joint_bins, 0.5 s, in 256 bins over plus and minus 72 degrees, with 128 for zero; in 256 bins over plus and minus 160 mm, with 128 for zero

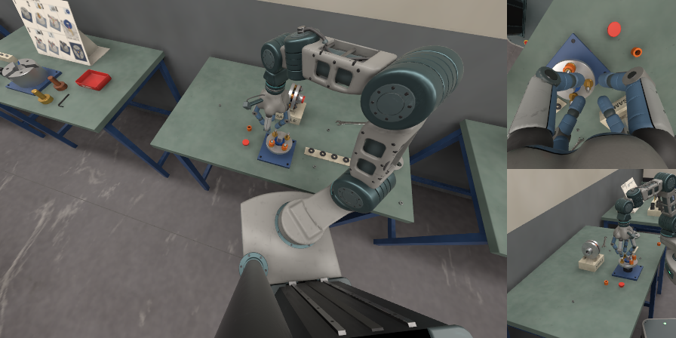R joints 66 -101 12 100 0 68 56, 432 54 159, 0 -1 -100, 92 -38 0, 37, tips 0 -28 157, 28 0 157, 0 28 158, -28 0 158. Torso joints 585. Base. Camera 1 158 684, 42 -4 -91, -9 -100 0

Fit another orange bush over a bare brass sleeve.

111 143 160 101 128 123 130 60 128 128 128 128 128 128 128 128 128 128 128 128 127 128 128 128
